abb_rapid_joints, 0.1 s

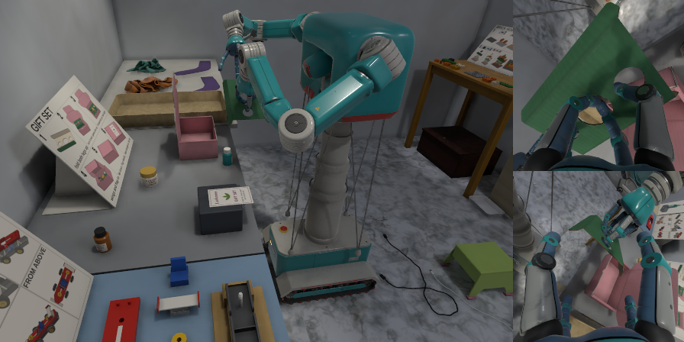R joints 53 64 -37 122 109 -62 61, 388 -125 1025, 0 76 -65, 100 0 -1, 126, tips 0 -72 123, 73 0 123, 0 73 123, -72 0 123. L joints 54 28 -38 115 73 -93 -10, 386 22 946, 0 -50 -87, -1 87 -50, 73, tips 0 34 123, 5 0 122, 0 -52 124, -5 0 122. Torso joints 417. Base. Camera 570 1128 1365, -17 -83 -54, -98 19 3
T_ROB_R: MoveAbsJ [53.1,64.4,-37.2,121.9,109.5,-61.8,60.9], vmax, fine, tool0;
T_ROB_R: g_MoveTo 126.1;
T_ROB_R: Set_thumb [0.0,-72.4,122.9];
T_ROB_R: Set_index [72.7,0.0,123.0];
T_ROB_R: Set_middle [0.0,72.7,123.5];
T_ROB_R: Set_ring [-72.2,0.0,123.2];
T_ROB_L: MoveAbsJ [54.0,28.0,-38.4,115.2,73.4,-92.6,-10.1], vmax, fine, tool0;
T_ROB_L: g_MoveTo 73.0;
T_ROB_L: Set_thumb [0.0,34.3,122.8];
T_ROB_L: Set_index [5.2,0.0,121.6];
T_ROB_L: Set_middle [0.0,-52.1,124.5];
T_ROB_L: Set_ring [-5.0,0.0,122.0];
Set_torso [417.3];
Set_base [0.0,0.0,0.0];

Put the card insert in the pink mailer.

T_ROB_R: MoveAbsJ [53.1,64.5,-37.2,122.0,109.4,-61.8,60.9], vmax, fine, tool0;
T_ROB_R: Set_thumb [0.0,-72.3,123.0];
T_ROB_R: Set_index [72.6,0.0,123.1];
T_ROB_R: Set_middle [0.0,72.6,123.5];
T_ROB_R: Set_ring [-72.5,0.0,123.4];
T_ROB_L: g_MoveTo 58.1;
T_ROB_L: Set_thumb [0.0,22.8,119.1];
T_ROB_L: Set_index [3.7,0.0,121.0];
T_ROB_L: Set_middle [0.0,-40.9,124.5];
T_ROB_L: Set_ring [-4.4,0.0,121.5];
Set_base [52.0,0.2,-0.3];
